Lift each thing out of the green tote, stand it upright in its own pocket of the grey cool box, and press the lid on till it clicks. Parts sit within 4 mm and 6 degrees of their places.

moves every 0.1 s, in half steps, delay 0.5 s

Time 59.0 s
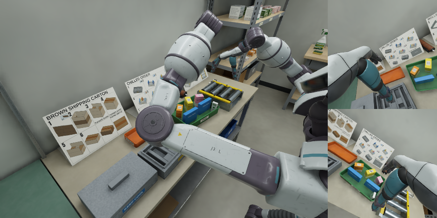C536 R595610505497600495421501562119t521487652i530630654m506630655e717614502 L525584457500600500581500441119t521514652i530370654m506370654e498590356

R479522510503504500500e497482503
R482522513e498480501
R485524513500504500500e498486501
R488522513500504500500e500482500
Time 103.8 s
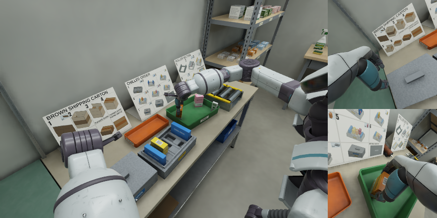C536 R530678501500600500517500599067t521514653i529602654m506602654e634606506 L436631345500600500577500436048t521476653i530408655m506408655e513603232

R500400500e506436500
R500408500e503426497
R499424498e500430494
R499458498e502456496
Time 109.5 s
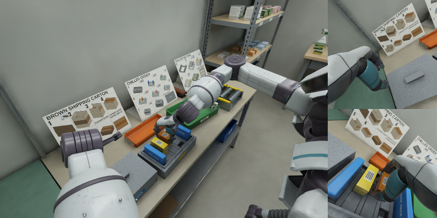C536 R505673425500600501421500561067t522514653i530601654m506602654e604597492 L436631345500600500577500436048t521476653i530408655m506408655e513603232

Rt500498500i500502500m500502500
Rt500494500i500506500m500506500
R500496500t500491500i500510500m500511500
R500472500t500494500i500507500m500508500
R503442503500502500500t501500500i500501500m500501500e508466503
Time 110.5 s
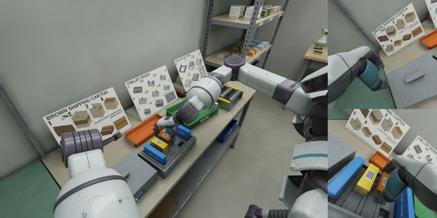C536 R505672425500600501421500561089t521503653i530613655m506614655e604597492 L436631345500600500577500436048t521476653i530408655m506408655e513603232

R573498579500532500500t500501500i500498500m500498500e571492534
R575500578500534497500t500501500i500497500m500495500
R575500578500536497500t500501500i500496500m500495501
R575502578500536497500t500503500m500495500e569504525
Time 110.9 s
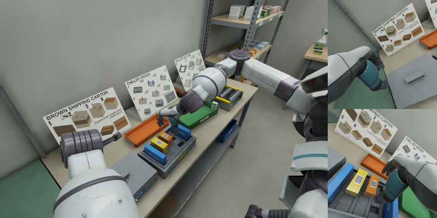C536 R511658432499600501429499571085t521505653i530611655m506611655e610589495 L436631344500600500577500436048t521476653i530408655m506408655e513602232

R575502578502534499500t500503500i500495500m500495500e573502524
R575500578502534499500t500503500i500495500m500495500e572500520
R575500578500536497500t500503500i500495500m500495500e574500518
R576502577500536497500t500504500i500495500m500495500e570506514
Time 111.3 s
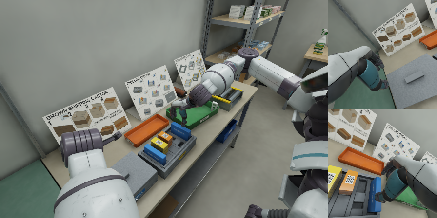C536 R526657448499600500448499585074t521511654i530606655m506607654e625589503 L436631345500600500577500436048t521476653i530408655m506408655e513603232

R575502578502536499500t500505500i500495500m500495500e575508514
R575502578502536499500i500496500m500495500e576510511
R575500578500536497500t500505500i500495500m500495500e572506507
R575502578500536497500t500504500i500496500m500495500e569506504
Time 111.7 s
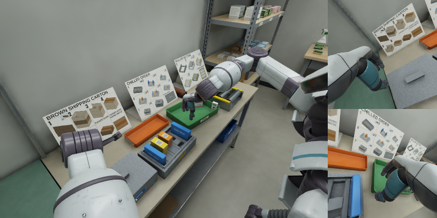C536 R542657465499600500471499596064t522515654i530599655m506600655e641590508 L436631345500600500577500436048t521476653i530408655m506408655e513603232

R575504578502536499500t500505500i500496500m500495500e574506503
R575506578502536499500t500505500e568510500
R575510578502536499500t500505500e570510498
R574514577500536497500t500507499i500495499m500497499e563512496
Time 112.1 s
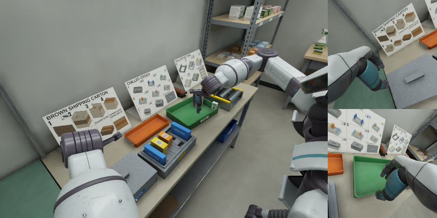C536 R558657481499600500497500600053t522520654i530593655m506594655e658591511 L436631345500600500577500436048t521476653i530408655m506408655e513603232

R574514577502534499500t500512498i500492499m500496499e567512495
R572518575502534499500t499500500i500501500m500501500e560514493 Le498500501
R568516570502532499500e554514493
R551508556500526500500e539504493
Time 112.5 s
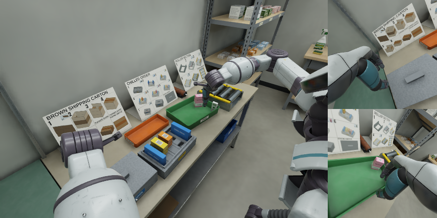C536 R574657498500600500523500597042t522525654i530588655m506588655e674593512 L436631345500600500577500436048t521476653i530408655m506408655e513602232

R537512537502518499500t500498500
R516502518502508499500
hold
hold
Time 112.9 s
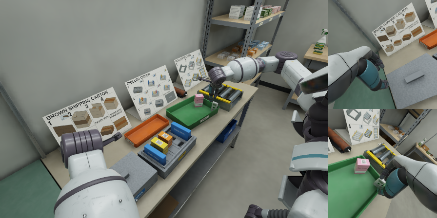C536 R590661514500600500547500588029t522534652i530582654m506585654e688596511 L436632345500600500577500436048t521476653i530408655m506408655e513603232

hold
hold
R500518497501502502500
R502536496
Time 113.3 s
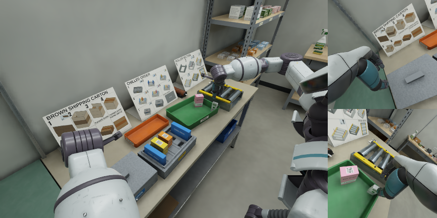C536 R598663523500600500559500581037t521529653i530587654m506587654e694597509 L436631345499600500577500436048t521476653i530408655m506408655e513603232

R502546496500502500500
R500542497500502500500
R500538497
R500534497t501502500i500499500m500499500
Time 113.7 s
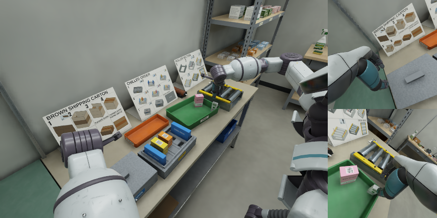C536 R598663523500600500559500581038t521529653i530587654m506587654e694597509 L436631345500600500577500436048t521476653i530408655m506408655e513603232

R500534500t501505500i500496500m500495500e496502501
R500532500
R500522500t500504500i500495500m500495500
R500514500t500503500i500495500m500495500
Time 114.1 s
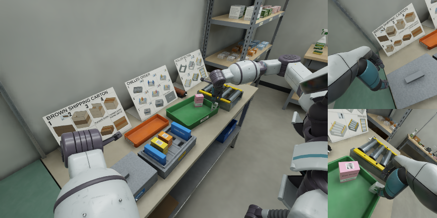C536 R598671522500600500560500580038t521529653i530587654m506587654e693600510 L436631345500600500577500436048t521476653i530408655m506408655e513603232

Rt500503500i500495500m500495500
Rt500503500i500495500m500495500
Rt500504500i500495500m500495500
Rt499504500i500495500m500495500
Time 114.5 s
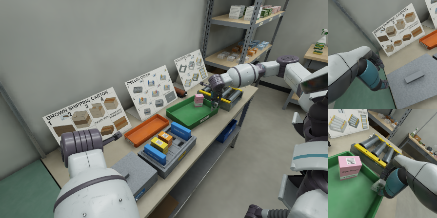C536 R598678522500600500560500580030t522533653i530584654m506584654e692601510 L436631345499600500577500436048t521476653i529408655m506408655e513602232

Rt499504500i500495500m500495500
Rt500501500i500499500m500500499
Rt501514496i500492497m500497498
R500500500t503528490i500484493m500492496
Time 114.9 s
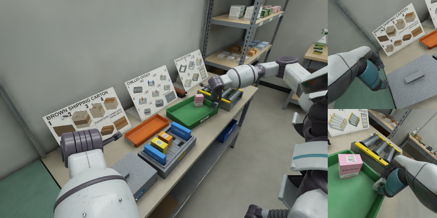C536 R598680522500600500560500580021t522536653i530578655m506578654e692602510 L436631345500600500577500436048t521476653i530408655m506408655e513602232

R500490500t504536485i500478490m501488495
R500476500
R500454500i498477491m501487495
R502432499
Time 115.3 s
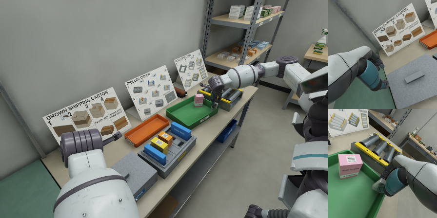C536 R598680522500600500560500580015t521538654i530574655m506574655e692602510 L436631345500600500577500436048t521476653i530408655m506408655e513602232

R499410498e509472498
R500400500e506470498
R500406500e506470498
R500426500e502470499
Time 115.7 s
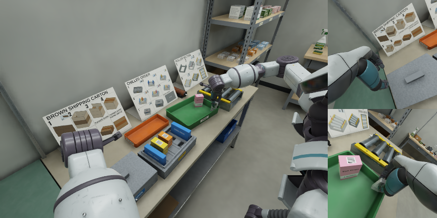C536 R598678522500600500560500580011t522541653i532573654m506574654e692601510 L436631345500600500577500436048t521476653i530408655m506408655e513602232

R498458501e499476498
R501488502
hold
hold
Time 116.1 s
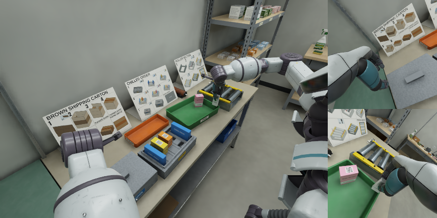C536 R598660522499600501560500580011t521541653i527573655m506573654e694596509 L436631345500600500577500436048t521476653i530408655m506408655e513602232

hold
hold
hold
R482492476500488500500
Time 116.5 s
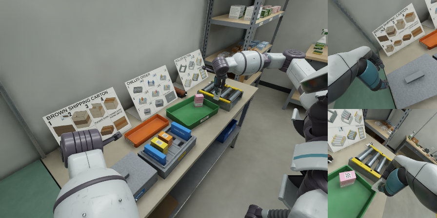C536 R598650521500600501560500580011t521541653i527574655m506573654e695592509 L435631345499600500577501436048t521476653i529408655m506408655e513602232

R463484450500476500500
R444480429500466500500i502476490e461474507
R437480417500460500500e453458503 Le500504500
R433484413500458500500e447462503
R434490411500456500500e442476503
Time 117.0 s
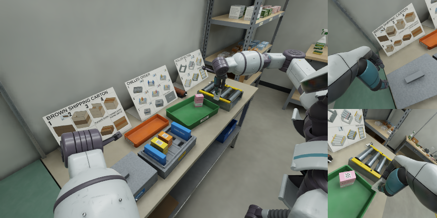C536 R598650522500600500560500580011t521541653i527574655m506573654e695592509 L436631345500600500577500436048t521476653i530408655m506408655e513602232

R436498413500456500500e439486502
R434496414498458501500e438484501
R436500413498458501500e436488499
R434500411498456501500e438486498
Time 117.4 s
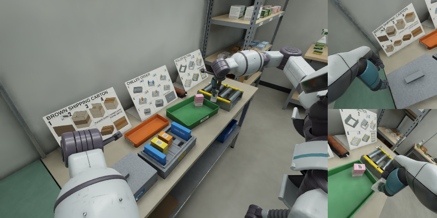C536 R588647508500600501540499591011t522541653i529573655m506573654e687587510 L436631345500600500577500436048t521476653i530408655m506408655e513603232

R433500413498456501500e432490495
R433498413498458501500e431486493
R434502411498458501500e430490492
R433498413498456501500e429490487
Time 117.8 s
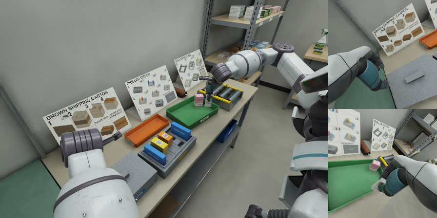C536 R574645489500600502510498599011t522541653i529573655m506573654e674582510 L436631345500600500577500436048t521476653i530408655m506408655e513603232

R433500413498456501500e431494488
R433500413498458501500e433492486
R433500413498458501500e432494482 Le500496500
R433498413498458501500
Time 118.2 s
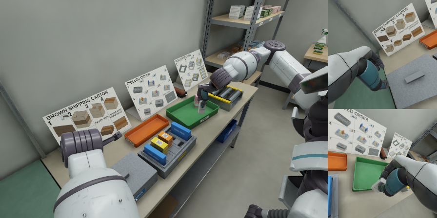C536 R560645471500600502478498598011t522541653i529573655m506573654e659579509 L436631344500600500577500436048t521476653i530408655m506408655e513603232

R433504413500458503500e432518485
R437518417498458501500e435528482
R448534434497466503500e447530485
R461546454497476503500e462532490
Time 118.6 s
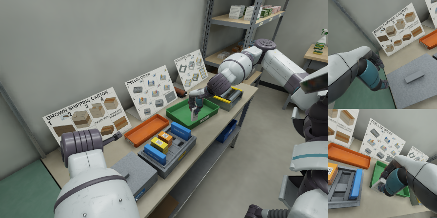C536 R546645452500600502449498586011t522541653i529573655m506573654e643577506 L436631345500600500577500436048t521476653i530408655m506408655e513603232

R482564476498488501500e477538498
R493564492e489536502
R500564500e493540504
R500550503498500501500e497536503
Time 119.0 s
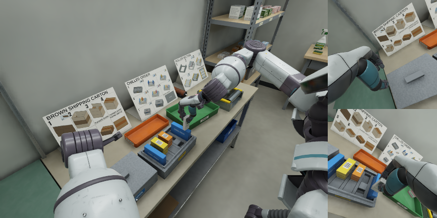C536 R532647433500600503425498566011t522541653i529573655m506573654e627579502 L436631344500600500577500436048t521476653i530408655m506408655e513602232

R498526501e503518503
Le502498499
hold
hold
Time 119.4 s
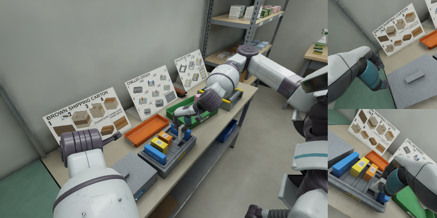C536 R527658427499600502418498557011t522541653i529573655m506573654e621585500 L436631345500600500577500436048t521476653i529408655m506408655e513602232

hold
hold
hold
hold
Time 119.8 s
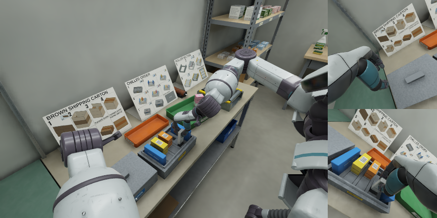C536 R527665427498600501418498557011t522541653i529573655m506573654e620590501 L435631345499600500577500436048t521476653i529408655m506408655e513602232

R504508499501502502500
R509516498503504503500
R507520499
R503520500
R500520500e497508500
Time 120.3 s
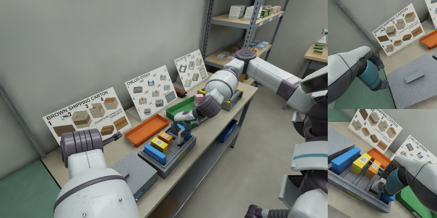C536 R527665427498600501418498557011t522541653i529573655m506573654e620590501 L436631345500600500577500436048t521476653i530408655m506408655e513602232

R500518500e496504498
R500510500
hold
hold
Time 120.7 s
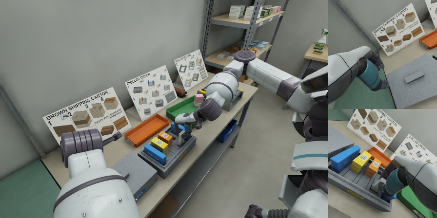C536 R528668427497600503419496559011t522541653i529573655m506573654e620592501 L436631345500600500577500436048t521476653i530408655m506408655e513602232

R500500500
hold
hold
R500508500
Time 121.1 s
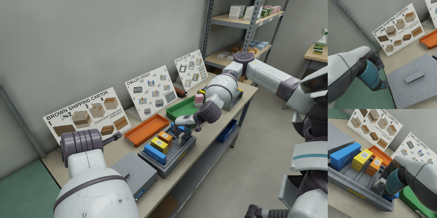C536 R528671427497600503419496559011t522541653i529573655m506573654e619594501 L436631345500600500577500436048t521476653i530408655m506408655e513603232

R500518500
R500522500
R500520500t503526491i500481493m500491496
R500514500t501509498i500494498m500497499
Rt500499500i500501500m500501500
hold
R500504500i500501500m500501500
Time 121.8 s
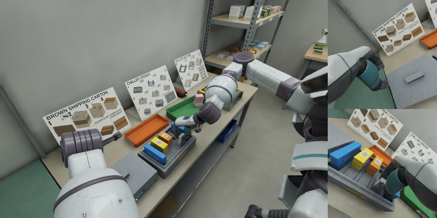C536 R528673427497600503419496559011t522541653i529573655m506573654e619595501 L436631345500600500577500436048t521476653i530408655m506408655e513602232

Rt500500499m500501500
Rt500498500i500502500m500503500
Rt500494500i500507500m500508500
R500494500t500492500i501508499
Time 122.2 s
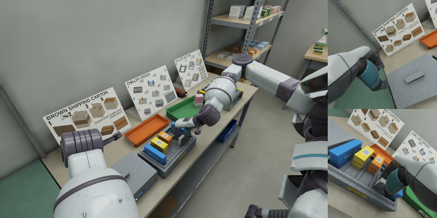C536 R528676427497600503419496559014t522540653i529574655m506574655e619597501 L436631345500600500577500436048t521476653i530408655m506408655e513602232

R500468500t500495501i501505500e503476500
R501440502t500500501i501501500m500501500e510458502
R505420512500496500500t500499500i500502500m500502499e528450508
R512418529500492500500t500500499i500501500m500501500e550454515
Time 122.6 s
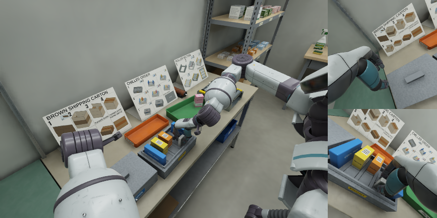C536 R528676427497600502419496559017t522538653i529576655m506576655e619597501 L436631345500600500577500436048t521476653i530408655m506408655e513602232

R522440560499488498500t500496500i500504500m500505500e587468531
R535468586499482498500t500498500i500501500m500502500e620490539
R540488602499480498500t500496500i500504500m500504500e633500536
R542496604497482500500t500498500i500501500m500501500e637508530
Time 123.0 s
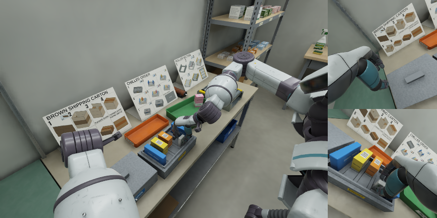C536 R528670427497600502419496559030t521532653i530583655m506583655e620593501 L435631345500600500577500436048t521476653i530408655m506408655e513602232

R540502602497482500500t500496500i500505500m500504500e628516520
R539500601499480498500t500498500i500501500m500501500e625514514
R538498602500480500500t500496500i500504500m500504500e615508505
R540502602499480498500t500499500i500501500m500501500e605512500
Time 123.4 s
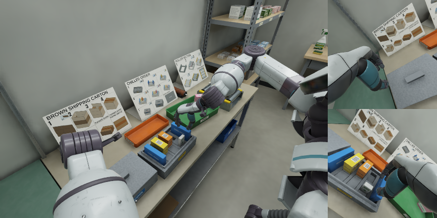C536 R532658438497600502414496551036t521530653i530586655m506587654e637586506 L435631344500600500577500436048t521476653i530408655m506408655e513603232

R540500602499480498500t500496500i500504500m500504500e600514496
R540500602499480498500t500499500i500501500m500501500e589512493
R538498602498480501500t500495500i500504500m500504500e582508491
R539504601500480500500t500498500i500501500m500501500e567512490
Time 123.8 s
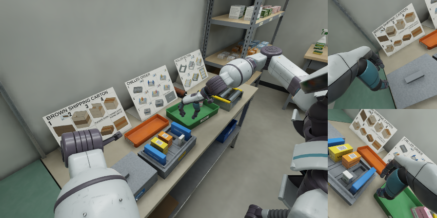C536 R541657460498600501408497538042t521527653i530590655m506590654e664588511 L436631345499600500577500436048t521476653i530408655m506408655e513602232

R539504601499480498500t500496500i500504500m500504500e555514490
R538498602500480500500t501499500i500501500m500501500e549512490
R540508602499478498500t501496500i500504500m500504500e540512492
R541514600499478498500t500493500i500507500m500506500e526512493
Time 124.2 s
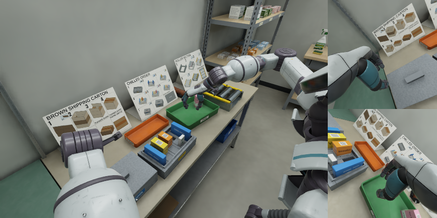C536 R549657482498600501403498524048t521524653i530593655m506593655e685591511 L436631345499600500577500436048t521476653i530408655m506408655e513602232

R538512599502480499500t500490500i500510500m500510500e517510496
R538514599502480499500t500490500i500509500m500509500e509510498
R539520598500480497500m500506500e503512500
R535518593500482500500e494510502
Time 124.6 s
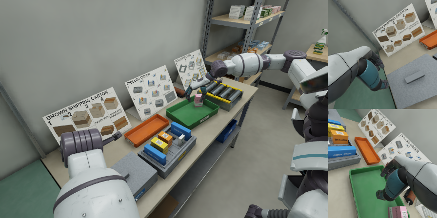C536 R557657503498600500400498509055t521520653i530596655m506596655e698593508 L436631345499600500577500436048t521476653i529408655m506408655e513602232

R528516573502484499500i500501500
R519508550502490499500
R510506523
hold
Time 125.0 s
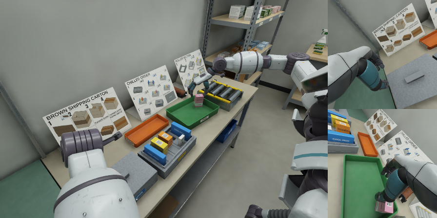C536 R566660524499600500400499493074t521511653i530605655m506605655e703596507 L436631345500600500577500436048t521476653i529408655m506408655e513602232

hold
hold
R500500500500498500500
hold
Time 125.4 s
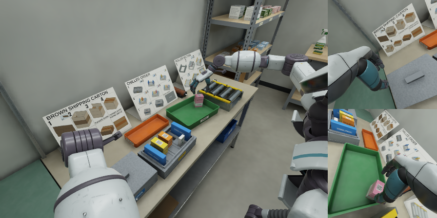C536 R572663540499600500402499482080t521508653i530608655m506608655e701598508 L436631345499600500577500436048t521476653i530408655m506408655e513602232

hold
hold
R496516501
R493534501
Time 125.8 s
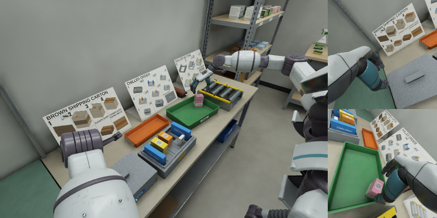C536 R572663541500600500402500482080t521507653i530608655m506608655e701598508 L436631344500600500577500436048t521476653i530408655m506408655e513602232

R493546501
R496546501502500499500t500503500i500499500m500498500
R500546500t500506500i500495500m500495500
R500542500t500509500i500492500m500492500e491506502
